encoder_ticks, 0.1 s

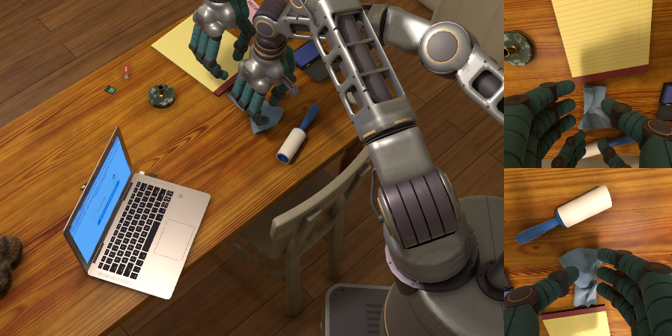R joints -37 95 31 41 -51 69 -63, 599 501 95, 1 1 -100, -65 76 0, 32, tips 0 -31 232, 37 29 235, 0 29 234, -37 29 234. L joints 15 60 -36 58 16 64 91, 724 621 135, -9 -7 -99, 64 -77 -1, 47, tips 0 39 232, 37 -36 235, 0 -36 235, -37 -36 235. Torso joints 147. Camera -635 497 1679, 54 2 -84, 6 -100 2
1626,3124,2401,2513,1465,2830,1334,32,0,-31,232,37,29,235,0,29,234,-37,29,234,2223,2728,1643,2704,2225,2773,3080,47,0,39,232,37,-36,235,0,-36,235,-37,-36,235,147

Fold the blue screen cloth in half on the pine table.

1626,3129,2399,2511,1464,2826,1335,33,0,-32,232,37,29,235,0,29,235,-37,30,234,2223,2728,1643,2703,2225,2773,3080,46,0,39,232,37,-36,235,0,-36,235,-37,-36,235,147
